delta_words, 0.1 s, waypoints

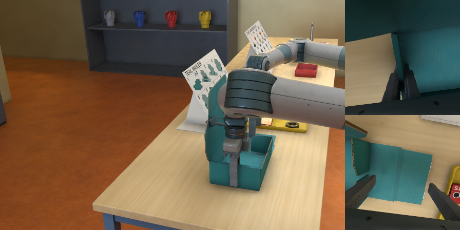R 297 674 1453, -2 100 -7, 36 7 93, 128. L 167 708 1127, -1 100 0, 37 0 93, 9. Base. Camera 1511, -2 38 92, 100 5 0

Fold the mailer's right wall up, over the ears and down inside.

R down 42 away 6 tipaway 1 L down 3 near 1 tipaway 0 close 5 B500500500
